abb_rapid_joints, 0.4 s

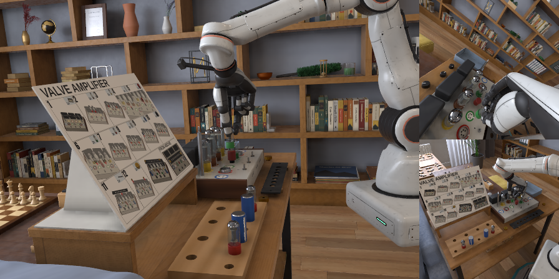R joints 8 8 100 -67 104 82, 510 -191 958, 0 1 -100, -44 -90 -1, 11, tips 21 48 176, 34 83 178, 8 78 177, -14 61 79, -31 59 72. Torso joints 377. Base. Camera 700 1028 1178, -10 -97 -20, -99 12 -6
MoveAbsJ [7.5,8.4,99.8,-66.8,103.9,82.5], vmax, fine, tool0;
g_MoveTo 11.1;
Set_thumb [20.8,48.2,175.8];
Set_index [34.5,83.1,178.3];
Set_middle [7.8,78.2,176.9];
Set_ring [-14.3,61.3,79.4];
Set_little [-31.3,59.1,71.8];
Set_torso [377.1];
Set_base [0.0,0.0,0.0];

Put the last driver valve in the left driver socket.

MoveAbsJ [8.3,11.4,102.2,-65.0,97.5,88.5], vmax, fine, tool0;
g_MoveTo 0.0;
Set_thumb [24.6,75.0,166.0];
Set_index [30.7,65.9,171.6];
Set_middle [7.6,67.7,172.0];
Set_ring [-14.5,61.6,79.2];
Set_little [-30.2,59.0,72.5];
